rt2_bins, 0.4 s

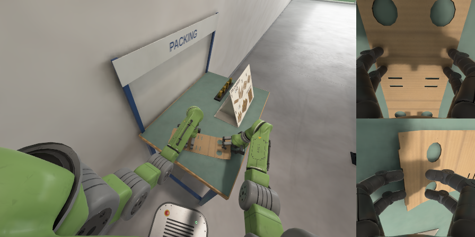R 532 -195 26, 1 34 -94, 2 94 34, 31, tips 18 -24 131, 18 22 131, -18 22 131, -18 -24 131. L 540 40 17, 0 0 -100, 100 -3 0, 106, tips 19 61 147, 18 -61 147, -18 -60 147, -18 60 147. Base. Head 14 50. Camera 103 15 752, 62 16 -77, 24 -97 0

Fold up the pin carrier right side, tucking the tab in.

0 128 137 133 120 128 128 211 128 128 128 128 128 128 128 128 128 128 129 128 128 129 128 128 128 128 72 128 128 128 128 128 128 128 128 128 128 128 128 128 128 128 128 128
